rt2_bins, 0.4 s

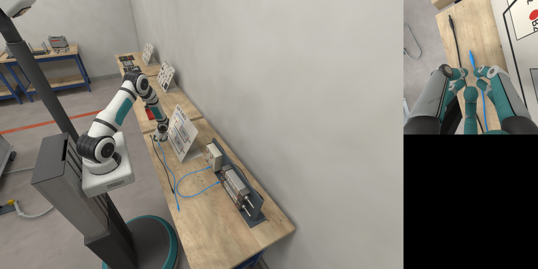R 390 432 93, -14 40 -91, 28 -86 -42, 26, tips 0 -22 147, 21 -7 147, 12 16 146, 12 -17 93, -19 -6 146. Base. Camera 223 -696 1090, 33 68 -65, 90 -43 1

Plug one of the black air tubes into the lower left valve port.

0 109 201 122 142 94 157 213 128 128 128 128 128 128 128 128 128 128 128 128 128 128 128 128 128 128
